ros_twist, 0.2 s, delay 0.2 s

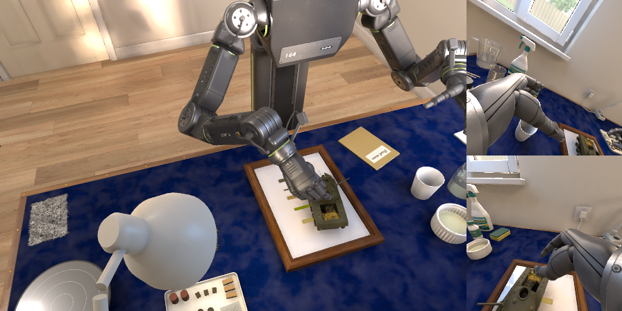R 585 -160 152, 17 63 -76, 99 -13 11, 11, tips 12 23 105, 13 56 106, 6 37 62, -8 34 56, -17 33 50. L 517 172 224, 39 -86 -32, -91 -42 1, 81, tips 13 10 103, 18 -89 104, 3 -89 105, -11 -90 102, -24 -88 86. Camera 969 -444 780, -65 14 -75, 26 96 -5

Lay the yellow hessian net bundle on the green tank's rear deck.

right_twist: {linear: {x: -0.021, y: -0.019, z: 0.028}, angular: {x: 0.00, y: 0.00, z: 0.00}}
right_gripper: {position: 0.011}
right_thumb: {thumb_x: 0.000, thumb_y: 0.000, thumb_z: 0.000}
right_index: {index_x: 0.000, index_y: 0.000, index_z: 0.000}
right_middle: {middle_x: 0.000, middle_y: 0.000, middle_z: 0.000}
right_ring: {ring_x: 0.000, ring_y: 0.000, ring_z: 0.000}
right_little: {little_x: 0.000, little_y: 0.000, little_z: 0.000}
left_twist: {linear: {x: -0.001, y: -0.002, z: 0.001}, angular: {x: 0.00, y: 0.00, z: 0.00}}
left_gripper: {position: 0.081}
left_thumb: {thumb_x: 0.000, thumb_y: 0.000, thumb_z: 0.000}
left_index: {index_x: 0.000, index_y: 0.000, index_z: 0.000}
left_middle: {middle_x: 0.000, middle_y: 0.000, middle_z: 0.000}
left_ring: {ring_x: 0.000, ring_y: 0.000, ring_z: 0.000}
left_little: {little_x: 0.000, little_y: 0.000, little_z: 0.000}
